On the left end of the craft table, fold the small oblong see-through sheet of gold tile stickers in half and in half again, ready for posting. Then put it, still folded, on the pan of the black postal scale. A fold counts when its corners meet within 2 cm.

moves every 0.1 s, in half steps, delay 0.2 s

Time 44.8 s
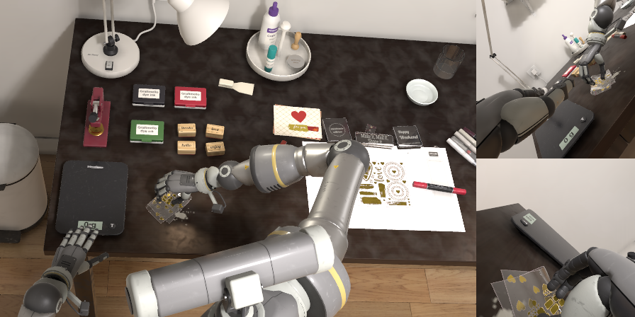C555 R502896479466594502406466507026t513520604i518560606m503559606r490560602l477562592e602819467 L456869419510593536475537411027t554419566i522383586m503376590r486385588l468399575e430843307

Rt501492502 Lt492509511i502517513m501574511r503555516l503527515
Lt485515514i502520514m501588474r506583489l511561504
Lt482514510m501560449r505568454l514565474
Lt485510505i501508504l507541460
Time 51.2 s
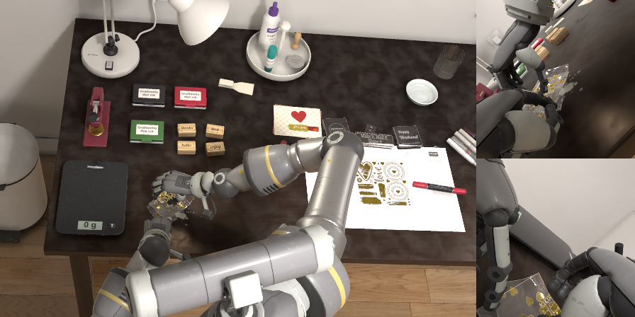C555 R499894479467594508409466523028t512519604i518560605m503559605r489560602l476562592e598814469 L501900453501599514494514401000t527434579i524408602m504466554r492468550l482468546e461869355

hold
hold
hold
R496494501499500496500t500498500i500502500m500502500r500502500l500502500
R494486502497500492500 Li501503501
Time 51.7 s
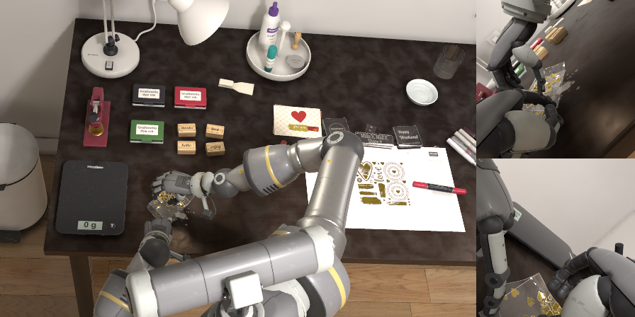C555 R499894479467594508409466523028t512519604i518560605m503559605r489560602l476562592e598814469 L501900453501599515494515401000t527434579i524406601m504466554r492468550l482468546e461869354

R491480503497500491500t500496500i500504500m500504500r500504500l500504500
R489480504497500486500t500498500i500501500m500502500r500501500l500501500 L497504499
R487478505497500484500t500496500i500504500m500504500r500504500l500504500 Li500504502
R489476506496500482500t500498500i500501500m500501500r500501500l500501500e458440508
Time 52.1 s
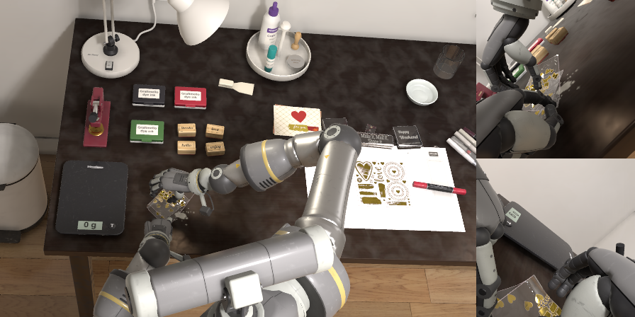C555 R498890480474596506407473523034t512516604i518563605m503563605r489564602l476565592e592806472 L501900453501599515494515401000t527434579i524406601m504466554r492468550l482468546e461869354

R493474509496500482500t500495500i500504500m500504500r500504500l501504500e465448504
R492472507496500482500t500499500i500501500m500501500r500501500l501501500e475460500 Li500505502
R491470505496502482500t500496500i500504500m500504500r500504500l500504500e480468498
R491470503496500482500t500499500i500501500m500501500r500501500l500501500e480472498
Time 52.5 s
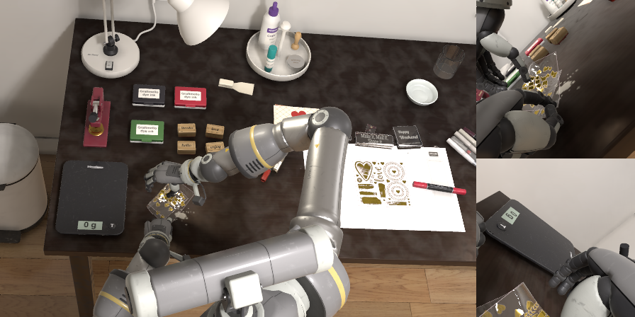C555 R496885481485599504404484524040t512513604i518566605m503566605r489566602l477568592e585795473 L501900453501599515494515401000t527434579i524406602m504466554r492468550l482468546e461869354

R490472501497500484500t501496500i500504500m500504500r500504500l500504500e485474499
R492476501495500487500t501493500i500507500m500507500r500506500l500505499e485478499
R496486499497500491500i500506500m500506500r500506500e491484499
R498494501t500496500l500503499
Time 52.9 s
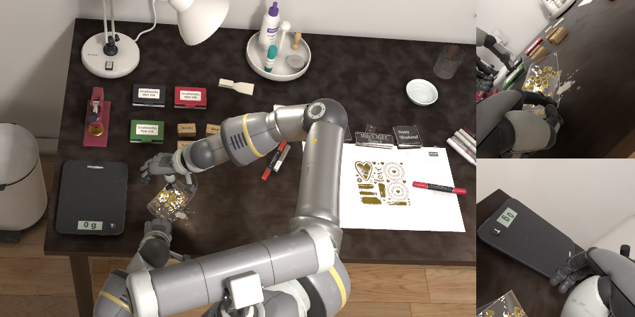C555 R495879481497600501403497524046t513510604i518569605m503569605r489569602l477572592e582789473 L501900453501599515494515401000t527434579i524407602m504466554r492468550l482468546e461869354

hold
Li499505501
hold
L499502498
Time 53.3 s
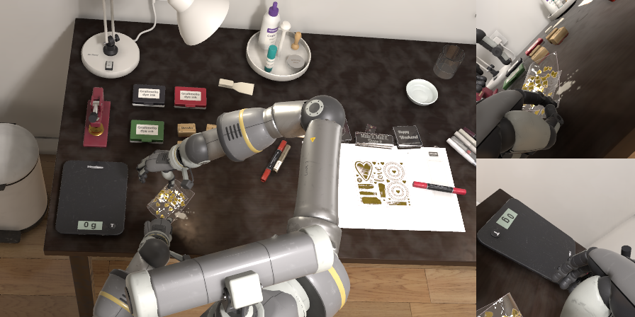C555 R494878481500600500403500524056t513505605i518574605m503574605r489574602l477576591e581788472 L501900453501599515494515401000t527434579i524407601m504466554r492468550l482468546e461869354

L497498499i499505502
L496496499i499505502
L494496502i500504502
L492496503i500502501
L491498503
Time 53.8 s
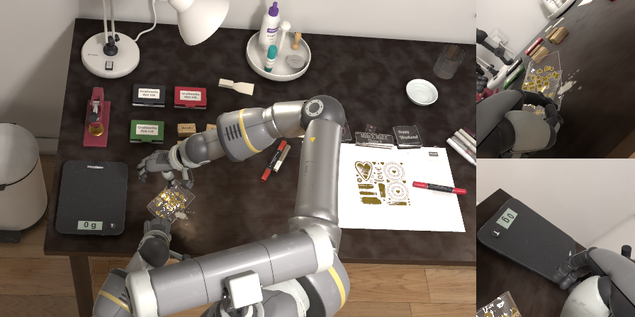C555 R494878481500600500403500524056t513505605i518574605m503574605r489574602l477576591e581788472 L500899453501599514494514401000t527434579i524411603m504466554r492468550l482468546e460869354

L486500503i500498499
L486500503i500496499
L488500502i500496499
L488500502
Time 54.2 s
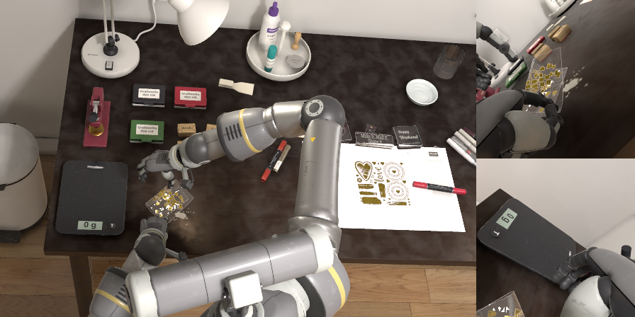C555 R494878481500600500403500524056t513505605i518574605m503574605r489574602l477576591e581788472 L497899453501599514494514401000t527434579i524410603m504466554r492468550l482468546e459868354

L491500503
L492500503
hold
hold
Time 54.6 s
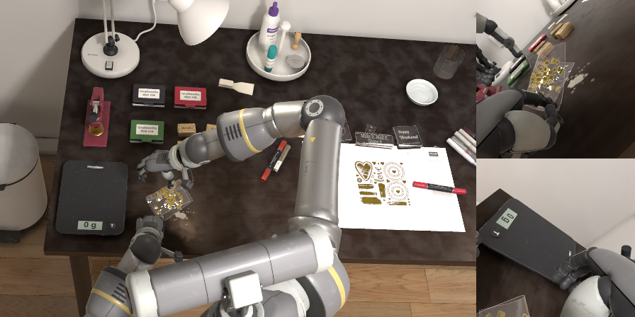C555 R494878481500600500403500524056t513505605i518574605m503574605r489574602l477576591e581788472 L495899454501599514494514401000t527434579i524408602m504466554r492468550l482468546e458867354

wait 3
L500506500
L498510501
L500508500
L502506499i501499499
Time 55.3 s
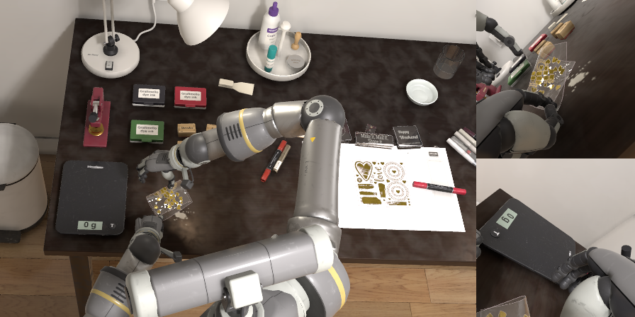C555 R494878481500600500403500524056t513505605i518574605m503574605r489574602l477576591e581788472 L495900454501599514494514401000t527434579i524407602m504466554r492468550l482468546e458867354

L507506495
L512504492
L514502486i500503501
L518502485
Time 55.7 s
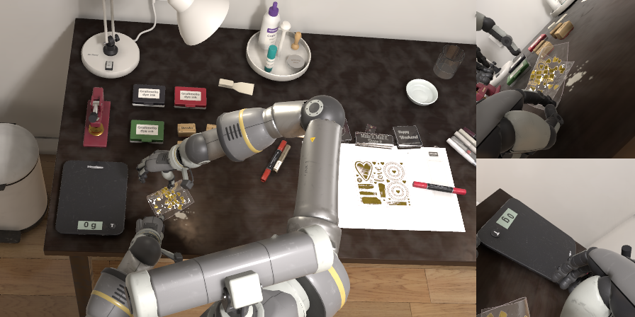C555 R494878481500600500403500524056t513505605i518574605m503574605r489574602l477576591e581788472 L497900453501599514494514401000t527434579i525405601m504466554r492468550l482468546e459868353

L522502484i500504501
L524502483i500504502e502504495
L521502482
L519502483i500504502
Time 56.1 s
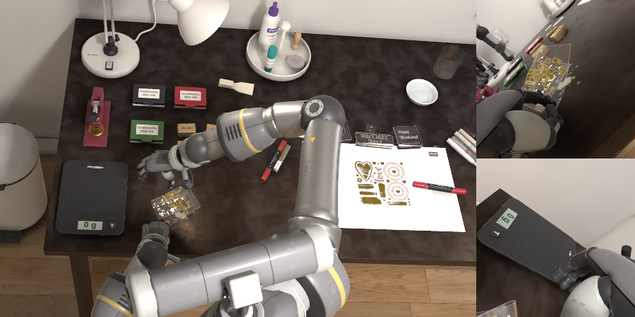C555 R494878481500600500403500524056t513505605i518574605m503574605r489574602l477576591e581788472 L501900449501599515494515401000t527434579i524406601m504466554r492468550l482468546e460870352

L520504484i500505501
L517504488
L514504491
L510504492i500505502
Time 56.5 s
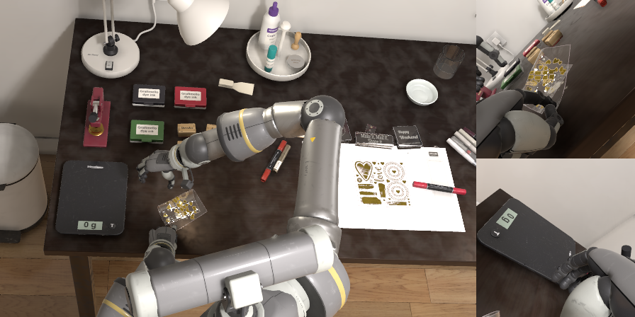C555 R494878481500600500403500524056t513505605i518574605m503574605r489574602l477576591e581788472 L505900446501599515494515401000t527434579i524407601m504466554r492468550l482468546e461871350

Li500504502
hold
hold
L500500500
L500494500
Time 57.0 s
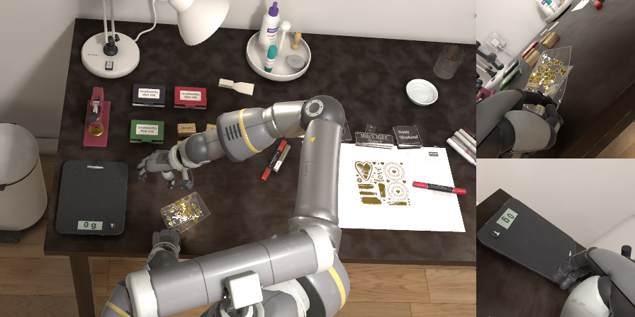C555 R494878481500600500403500524056t513505605i518574605m503574605r489574602l477576591e581788472 L506900446501599515494515401000t527434579i524407602m504466554r492468550l482468546e462872350

L498488501i501504502
L497482503
L497476503i500498499
L495474504
